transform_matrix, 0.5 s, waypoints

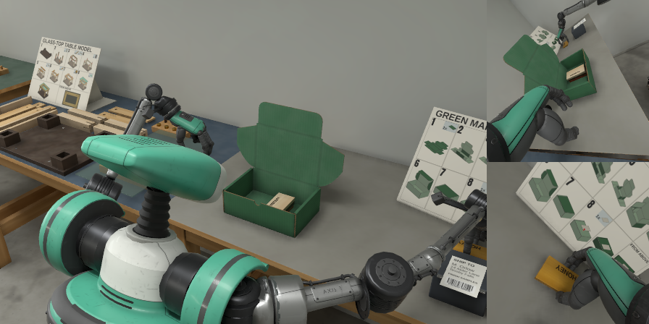R 738 -523 814, 0 0 -100, 100 0 0, 49, tips 15 14 124, 24 77 125, 6 77 125, -9 40 59, -21 39 53. L 574 248 946, 2 -7 -100, -36 93 -7, 41, tips 15 -18 124, 24 -75 125, 7 -75 126, -10 -40 66, -22 -39 60. Base. Camera -417 -610 1629, 72 50 -48, 56 -83 -2
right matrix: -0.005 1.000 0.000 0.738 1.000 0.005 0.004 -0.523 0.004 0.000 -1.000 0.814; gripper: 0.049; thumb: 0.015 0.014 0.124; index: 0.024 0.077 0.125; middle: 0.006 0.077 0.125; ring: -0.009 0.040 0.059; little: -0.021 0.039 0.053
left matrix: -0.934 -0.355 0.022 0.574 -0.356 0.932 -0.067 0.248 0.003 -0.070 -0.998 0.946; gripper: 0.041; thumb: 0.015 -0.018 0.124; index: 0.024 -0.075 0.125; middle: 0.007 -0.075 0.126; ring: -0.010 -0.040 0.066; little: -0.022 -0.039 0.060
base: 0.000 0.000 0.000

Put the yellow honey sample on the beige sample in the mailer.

right matrix: -0.035 0.999 -0.006 0.733 0.999 0.035 0.003 -0.513 0.003 -0.006 -1.000 0.846; gripper: 0.034; thumb: 0.018 0.056 0.111; index: 0.022 0.054 0.120; middle: 0.005 0.055 0.118; ring: -0.010 0.041 0.056; little: -0.021 0.041 0.051
left matrix: -0.934 -0.355 0.022 0.574 -0.356 0.932 -0.066 0.248 0.003 -0.070 -0.998 0.946; gripper: 0.042; middle: 0.006 -0.076 0.125; ring: -0.010 -0.041 0.066; little: -0.021 -0.038 0.059
